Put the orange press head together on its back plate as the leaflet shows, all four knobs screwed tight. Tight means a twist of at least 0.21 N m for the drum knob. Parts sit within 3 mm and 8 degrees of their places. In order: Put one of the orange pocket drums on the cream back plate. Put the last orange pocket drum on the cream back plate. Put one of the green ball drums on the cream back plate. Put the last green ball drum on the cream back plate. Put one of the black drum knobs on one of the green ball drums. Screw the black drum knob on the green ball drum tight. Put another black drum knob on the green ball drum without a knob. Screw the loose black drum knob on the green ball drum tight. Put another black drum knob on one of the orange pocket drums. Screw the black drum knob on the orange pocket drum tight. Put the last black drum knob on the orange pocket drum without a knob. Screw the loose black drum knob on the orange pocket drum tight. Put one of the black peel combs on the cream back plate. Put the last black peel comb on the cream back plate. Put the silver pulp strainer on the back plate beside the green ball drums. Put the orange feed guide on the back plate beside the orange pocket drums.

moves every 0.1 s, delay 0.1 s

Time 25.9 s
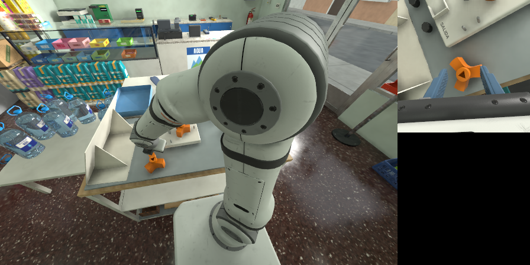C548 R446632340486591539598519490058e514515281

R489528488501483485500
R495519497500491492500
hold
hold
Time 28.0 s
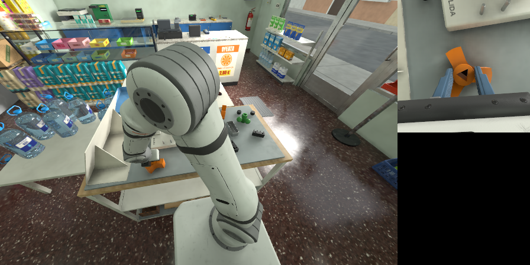C548 R440651340496592540599499512037e492523290

R501465505500499501500
R506454515500498501500
R510452527500497500500
R512457539500497499500
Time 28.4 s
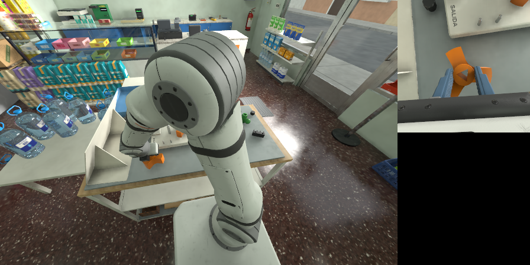C548 R441639343494592540599500514037e501519287

R515465546500496500500
R517473550500495500500
R518478553500495500500
R518482555500495499500
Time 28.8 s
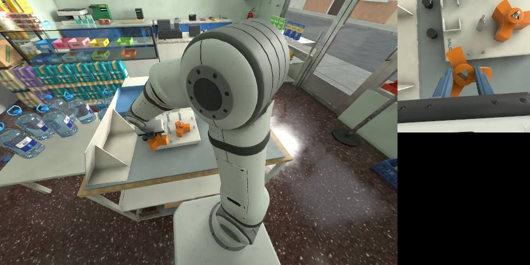C548 R447624361492592539598500520037e510517288

R518486556501495500500
R518489556501495500500
R519492557501495500500
R519495557501495500500
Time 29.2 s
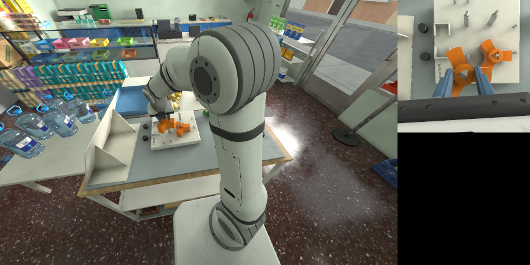C548 R455618384489592538596500527037e510519297

R519498557501496500500
R519501557501496500500
R518505555500496500500
R515511544
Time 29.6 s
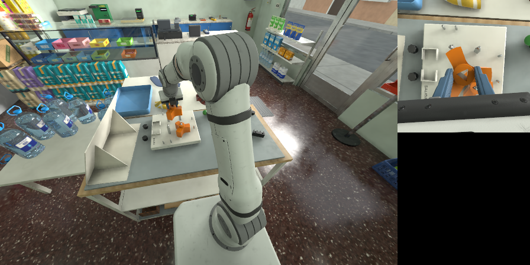C548 R463617409487592537594500533037e510525311

R511513531501499500500
R505508516
hold
hold
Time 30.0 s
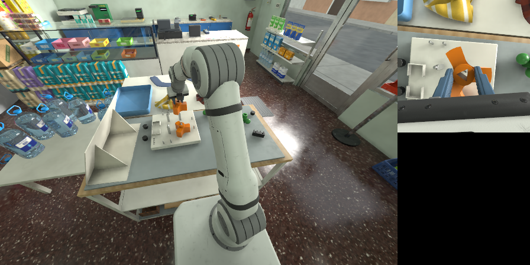C548 R468621423486592537594500535037e509531322

hold
hold
R500500500
R499502499
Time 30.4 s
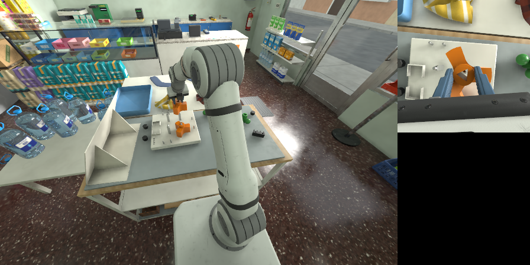C548 R468621423486592537594500535037e509531322

R498504500
R499505500
R500504500
R500504499
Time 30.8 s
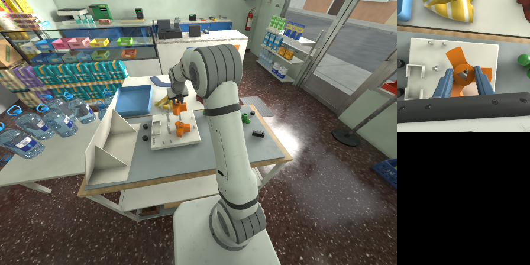C548 R468623423486592537594500535037e509531322

R500505499
R500506500
R500505500
R500505499
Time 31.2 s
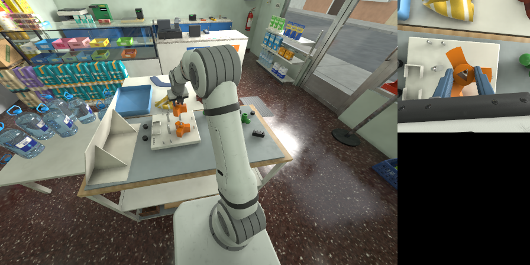C548 R468626423486592537594500535037e508532323

R500505499
R500505500
R500505500
R500505499
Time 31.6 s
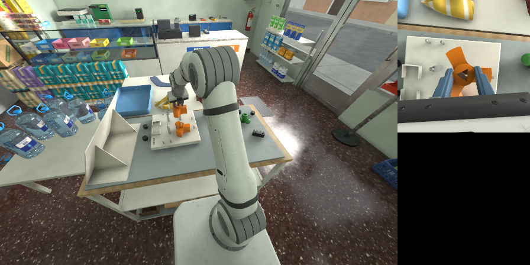C548 R468628423486592537594499535037e508533324

R500503499
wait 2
R500499500
hold
R500506500
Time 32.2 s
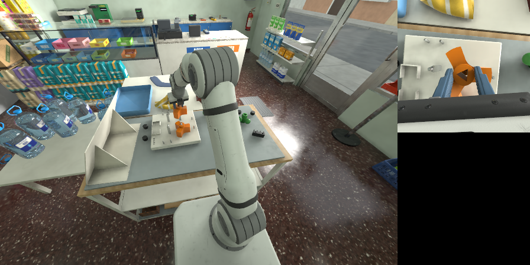C548 R468630423486592537594500535037e508533325

R500517499
R500526500
R500527500
R500522500
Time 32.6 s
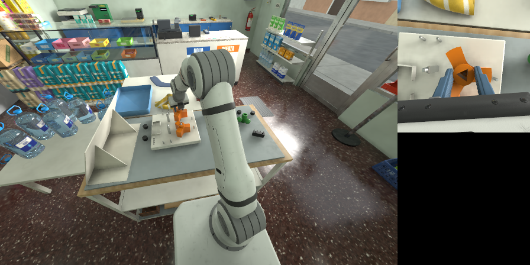C548 R468638423486592537594500535037e507535327

R500515499
R500508499
hold
hold
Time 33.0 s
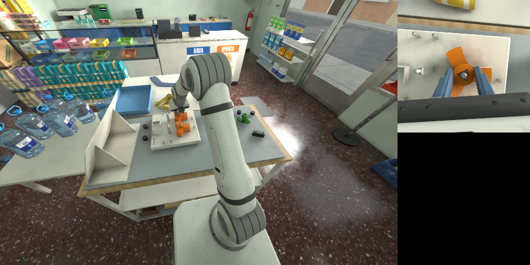C548 R468643423486592538594500535037e506537330

R500501500500500499514
R500501500500500499511
hold
hold
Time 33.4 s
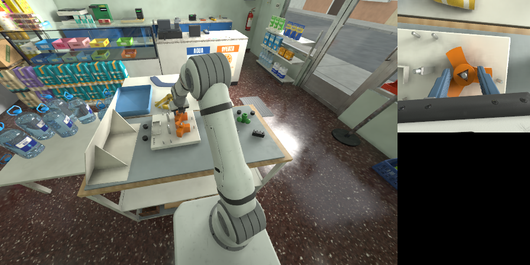C548 R468644423487592538594499535051e505537330

hold
hold
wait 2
R506484499500501500507
R515471499500502500500
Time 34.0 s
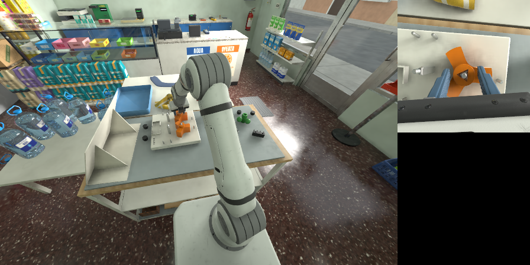C548 R468643423487592538594499535048e505538330

R536472498500506500500
R556483497499509500500
R567491497499512500500
R569494496499514499500
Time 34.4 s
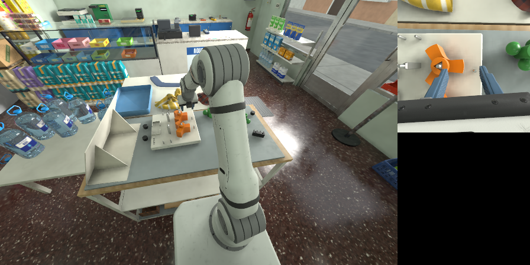C548 R486633422490592538597499526055e513532324

R568496497499515499500
R568498498500516499500
R569499498500517499500
R569500497501518499500
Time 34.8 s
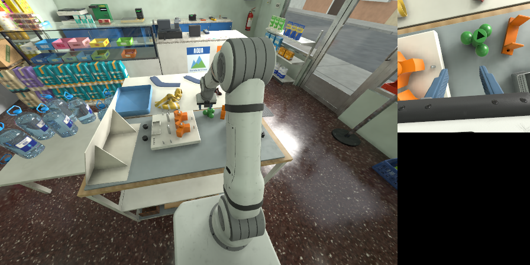C548 R514632421499592539600499504055e523528321

R569501498501518499500
R569503498502517500500
R569504500502516500500
R569505500502515499500
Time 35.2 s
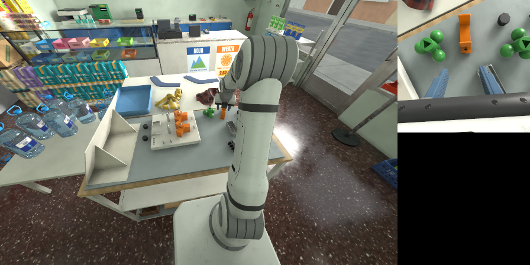C548 R544633420509591540598500479055e532527319

R568508501502514499500
R565510502503513499500
R554514504502510499500
R539516506501506499500
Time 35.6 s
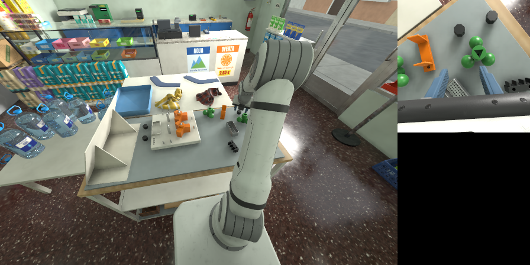C548 R572636420517590540592500460055e542529322

R520511505501503499500
R507504502
hold
R500500500
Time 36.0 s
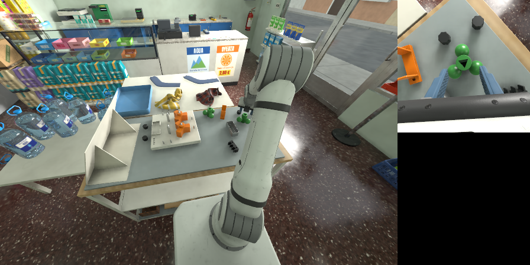C548 R579640422519590540590500457055e547532326

hold
hold
R502512506500504500500
R505524512500508500500
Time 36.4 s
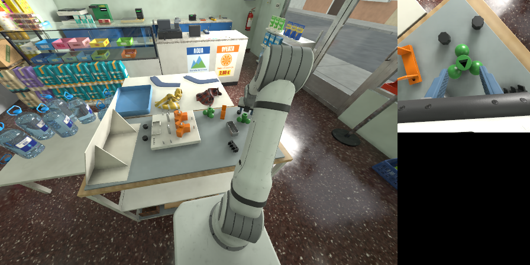C548 R579641422520589540590500456055e547532326

R506529514500506500500
R506524511
R504513505
R501505502
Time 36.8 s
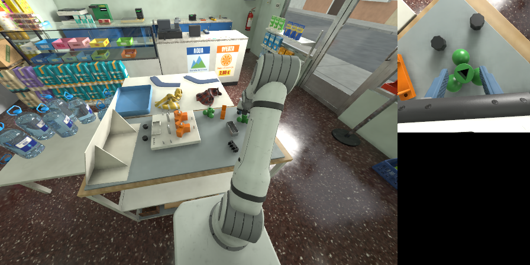C548 R582651427522590538587500450055e549539334

hold
hold
R500500500500500500466
hold
hold
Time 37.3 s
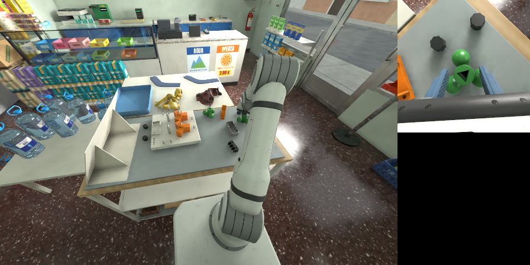C548 R582652427522589539587500450055e549540335

hold
hold
hold
R500496500
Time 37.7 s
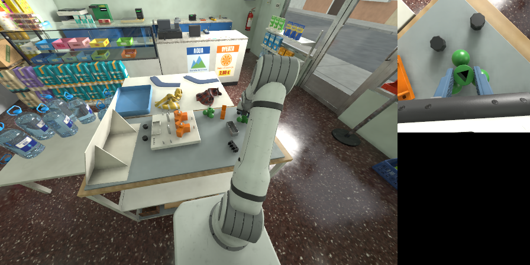C548 R582652427522589539587500450035e549540335

R496480500500499500500
R490462499500497500500
R474453498499493500500
R458454497498490500500
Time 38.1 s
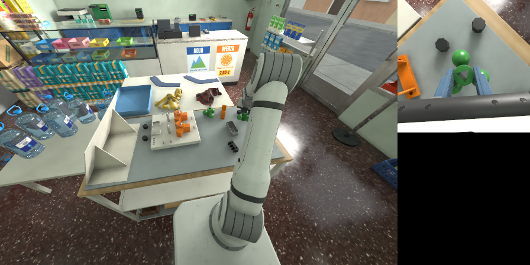C548 R580644427522589539588500452034e547537331

R446462497497488501500
R440470496497487501500
R437477496498485501500
R434481496498484501500
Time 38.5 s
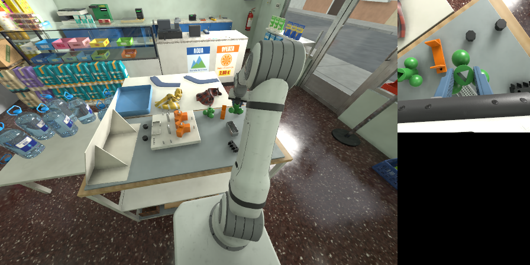C548 R559628426515591539594499467034e538529323

R433485496498483501500
R433487496499482501500
R432490496500482501500
R431491495500482502500
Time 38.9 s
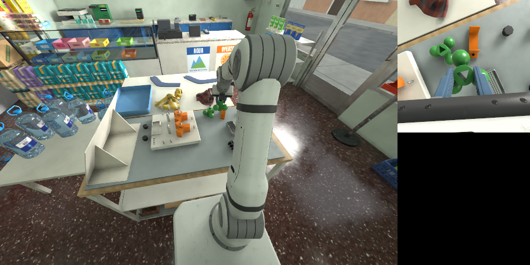C548 R531621424505592539600499491034e530526318

R431493495500482501500
R432495496500482501500
R432496496501483501500
R432498496502483502500
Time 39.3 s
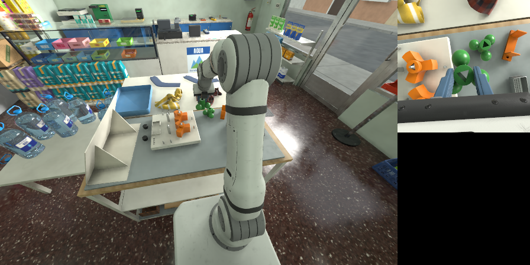C548 R502618423494592539599500517034e522525316

R431499496502484502500
R431500496502485501500
R432503496502487501500
R435506496503489501500
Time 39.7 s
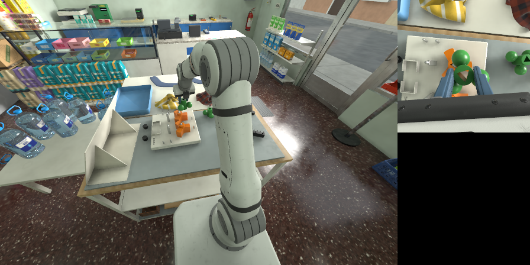C548 R473617421484591539592500539034e513528318

R445510497502491501500
R459512497502494501500
R478509499501497501500
hold
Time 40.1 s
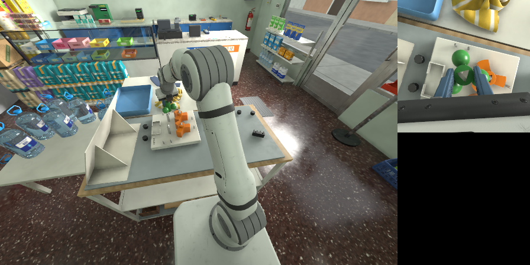C548 R450621419478590539586499551034e504532321

hold
hold
R500500499
hold
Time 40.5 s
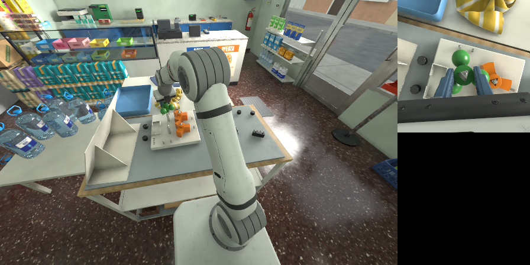C548 R448622420477589539586500551034e502533322

R500500500
R500502500
R501505499
R501506499499500500500
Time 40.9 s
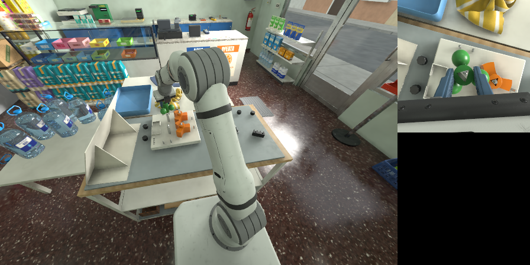C548 R448623420477589539586500551034e502533322

R500505500
R500505500
R500505500
R500505500
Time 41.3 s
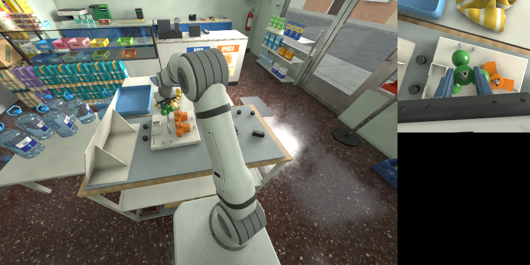C548 R448625419477590538586500551034e502534323

R500505500
R500506499
R500505499
R500505499
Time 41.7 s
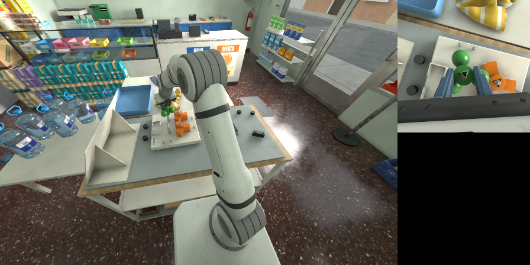C548 R448628419477590538586500551034e501534323

R501505500
R500505500
R500503500
hold
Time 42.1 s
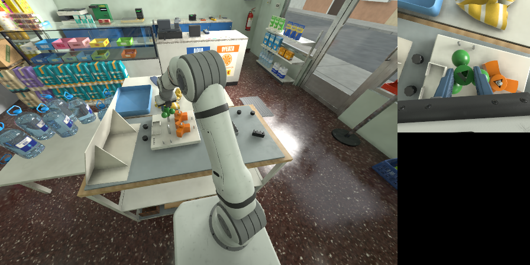C548 R448630419477590538586500551034e501535324

hold
R500511500
R500523500
R500529500
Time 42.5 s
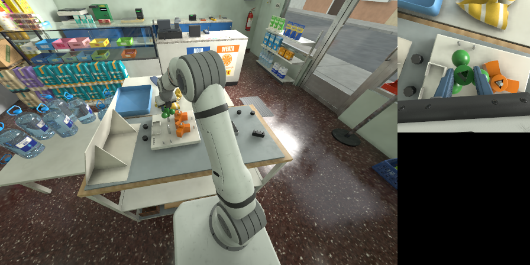C548 R448632420477590538586500551034e501536325

R500526500
R500519499
R500512500
R500505500
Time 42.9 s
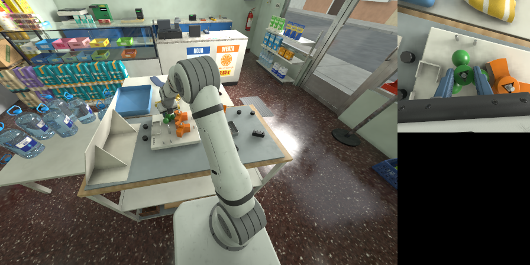C548 R448643419477590538586500551034e499539329

hold
hold
R500501500500500500514
R500501500500500499511
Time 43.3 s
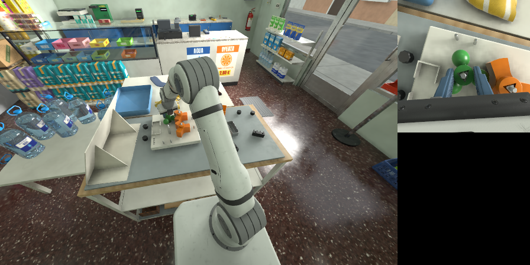C548 R448644420477589538586500551034e498540329

hold
hold
hold
hold
R501483500500501500500
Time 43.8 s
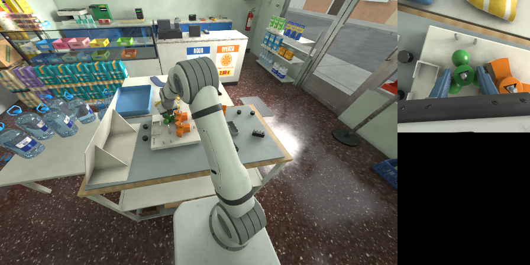C548 R448644420478590538586500551045e498540329

R506467501500502500510
R524462504499506500500
R545469508498511499500
R558481512498515499500
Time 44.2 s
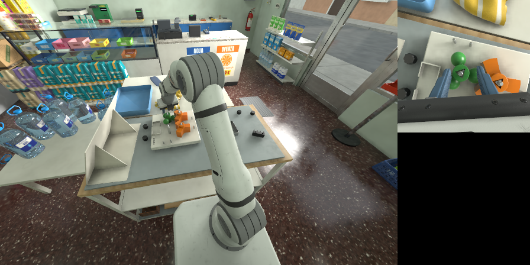C548 R452634421479590539588500548049e502536326

R563490513499517499500
R565498513499519499500
R566502514499520500500
R565507515500520500500
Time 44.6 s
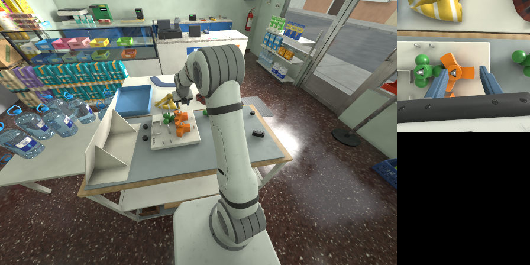C548 R478629426489591541597500525055e511532324

R565509516501520499500
R563514516501519499500
R559518517502516499500
R546521517502512499500
